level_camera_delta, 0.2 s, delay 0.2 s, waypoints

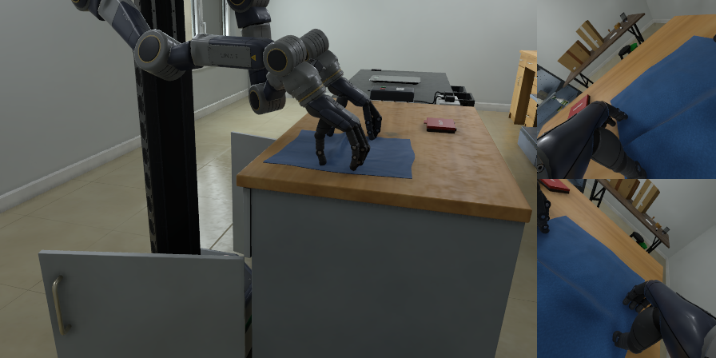R 147 286 887, 0 100 0, 97 0 -25, 48, tips 15 15 125, 21 78 125, 3 78 125, -12 79 122, -27 81 109. L 214 285 1113, 1 100 0, -97 1 25, 91, tips 15 7 124, 21 -97 127, 4 -102 125, -13 -97 121, -28 -96 106. Camera 1151, 0 35 94, 100 -1 0

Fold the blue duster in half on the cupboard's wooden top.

R500501500500500499499t500500500m500500500r500500500l500500500 L500487500500500500505t500503499i500492498m500497500r500493500l500493497
